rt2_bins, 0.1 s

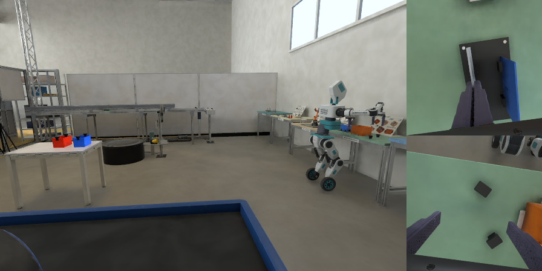R 473 -317 192, 0 0 -100, -3 100 0, 128. L 547 270 86, 0 0 -100, -100 -3 0, 2. Base. Camera -1951 -2941 596, 5 98 -19, 100 -5 -1

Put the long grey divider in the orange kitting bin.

0 128 128 128 128 128 128 0 128 127 137 128 128 128 255 128 128 128
